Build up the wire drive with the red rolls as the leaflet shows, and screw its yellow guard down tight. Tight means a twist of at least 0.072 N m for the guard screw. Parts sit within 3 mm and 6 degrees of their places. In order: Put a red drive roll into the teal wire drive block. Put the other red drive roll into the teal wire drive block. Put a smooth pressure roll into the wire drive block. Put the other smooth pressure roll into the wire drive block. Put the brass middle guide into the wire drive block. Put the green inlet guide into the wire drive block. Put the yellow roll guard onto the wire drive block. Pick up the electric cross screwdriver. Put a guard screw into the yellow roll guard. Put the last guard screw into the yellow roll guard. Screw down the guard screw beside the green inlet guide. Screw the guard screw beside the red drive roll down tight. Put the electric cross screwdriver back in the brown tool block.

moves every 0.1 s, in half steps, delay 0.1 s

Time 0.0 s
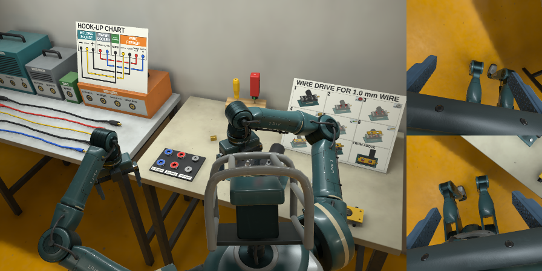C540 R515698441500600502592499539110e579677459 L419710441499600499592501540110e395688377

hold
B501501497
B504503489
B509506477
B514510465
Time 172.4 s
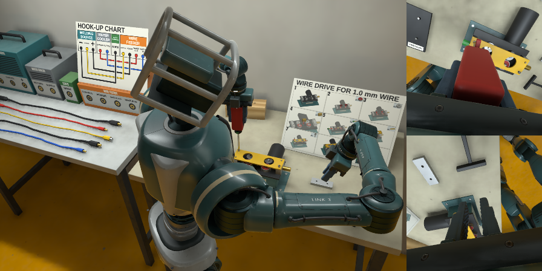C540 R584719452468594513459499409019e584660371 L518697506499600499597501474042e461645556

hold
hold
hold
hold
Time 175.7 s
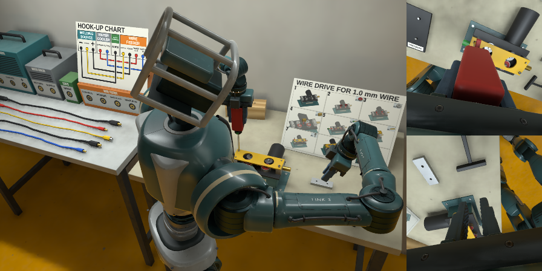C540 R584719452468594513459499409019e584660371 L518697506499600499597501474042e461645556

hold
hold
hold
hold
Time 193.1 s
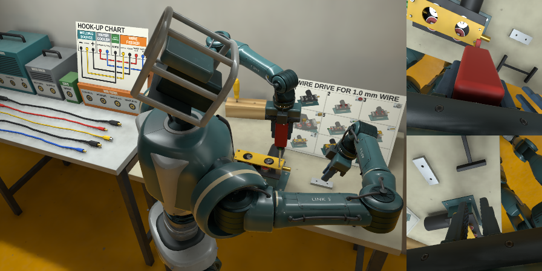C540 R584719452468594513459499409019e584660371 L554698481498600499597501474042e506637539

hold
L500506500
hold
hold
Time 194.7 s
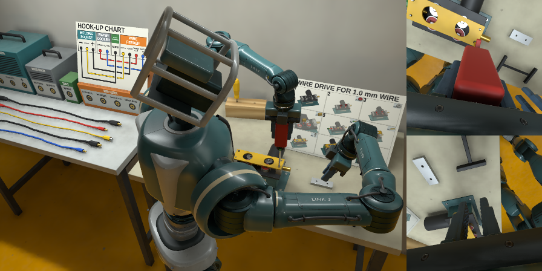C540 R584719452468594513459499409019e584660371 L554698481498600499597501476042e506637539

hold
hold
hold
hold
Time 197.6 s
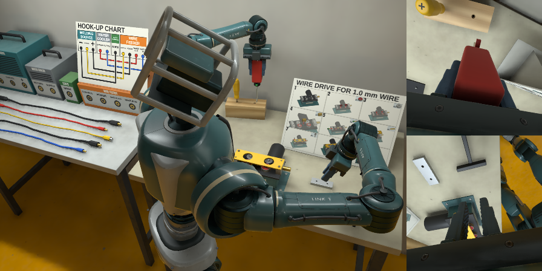C540 R584719452468594513459499409019e584660371 L545694588498600498597501475042e478646554

L494526565
L498536537
L500534516
L502524508
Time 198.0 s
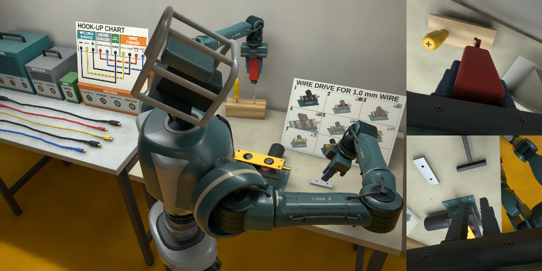C540 R584719452468594513459499409019e584660371 L544701598498600499597501475042e483649553

L502512502
hold
hold
hold
hold
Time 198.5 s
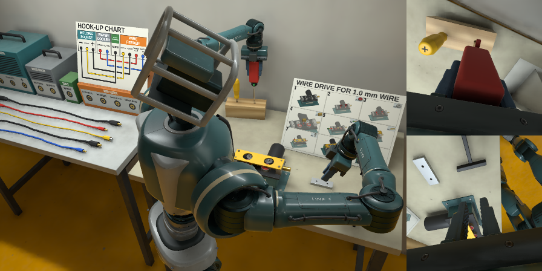C540 R584719452468594513459499409019e584660371 L544703598499600499597501475042e483650553

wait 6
L502500498
L505504495
L503512495
L502518498
L498532498
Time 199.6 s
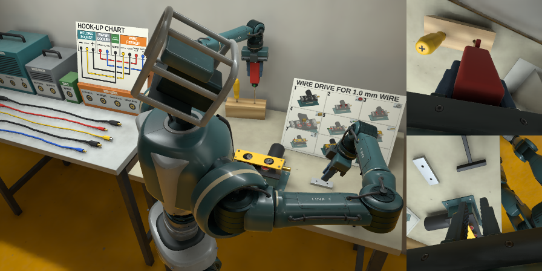C540 R584719452468594513459499409019e584660371 L545705597499600499597501475042e483651553

L500544498
L500550498
L500566500
L500546500
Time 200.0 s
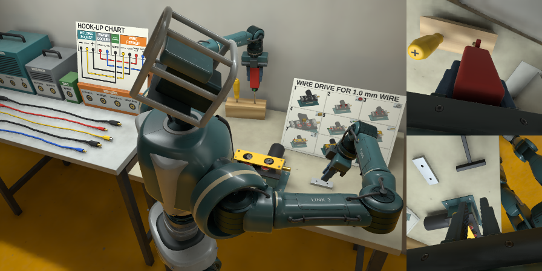C540 R584719452468594513459499409019e584660371 L544714597499600500597501475042e483655553

L499526496
L499514496
L500510498
L500506500
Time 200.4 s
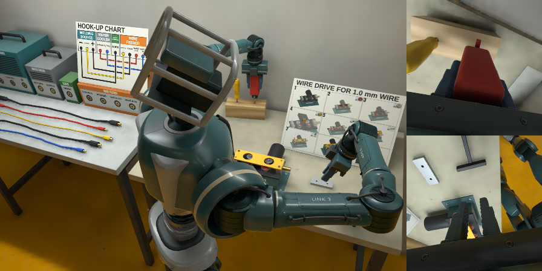C540 R584719452468594513459499409019e584660371 L544720597499600500597501475042e484657553

L500502500
hold
L500498498
hold
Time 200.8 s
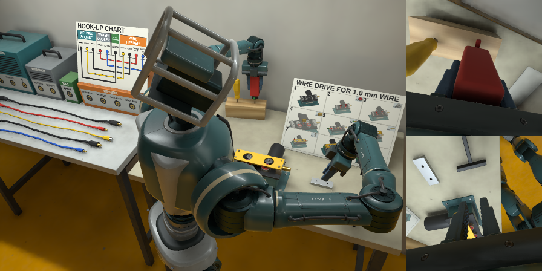C540 R584719452468594513459499409019e584660371 L545721597498600499597501475042e484657553

hold
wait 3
L500496498
hold
hold
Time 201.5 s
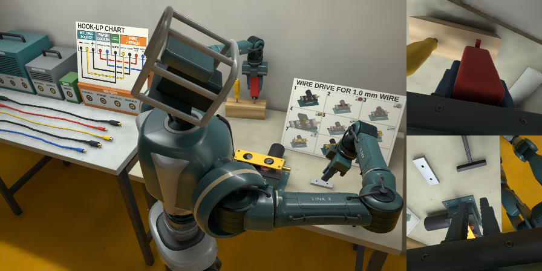C540 R584719452468594513459499409019e584660371 L545721597499600499597501475042e484657553

L500498498498500500515
hold
L500500498500500500500
hold
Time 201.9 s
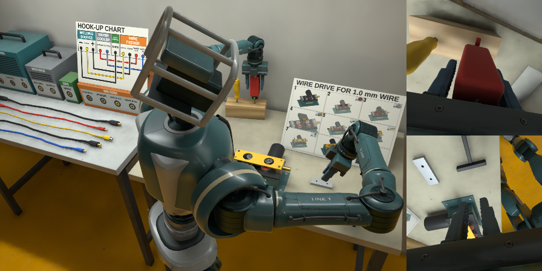C540 R584719452468594513459499409019e584660371 L545721597499600499597501475057e484657553

hold
hold
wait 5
R500500500500500500508 L500486498
R500500500500500500523 L500468498
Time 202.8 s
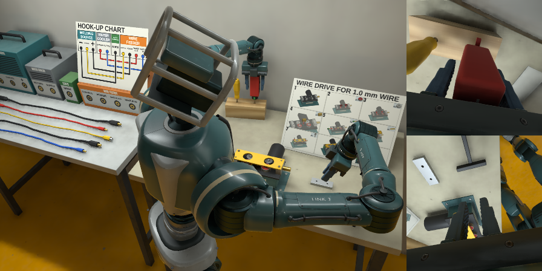C540 R584719452468594513459499409023e584660371 L545720597499600499597501475057e484657553

L499444496
R500500500500500500525 L498430492500500500504
L496430480
R500500500500500500522 L491440469500500500514e469470507
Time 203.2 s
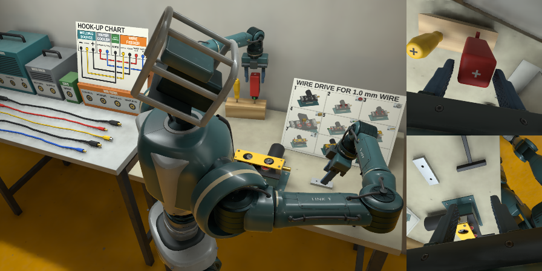C540 R584719452468594513459499409057e584660371 L544707595499600499597501475061e480651554

L487458452e455474508
R500500500500500500522 L482472438498500500519
L480482429
R500500500500500500516 L480484429498500500513
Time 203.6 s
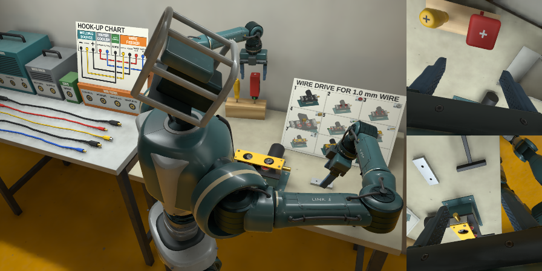C540 R584719452468594513459499409088e584660371 L541700583499600499597501475089e470648556

L484486436500500500500
R500500500500500500504 L487490452500500500504
L492494465
L495496477
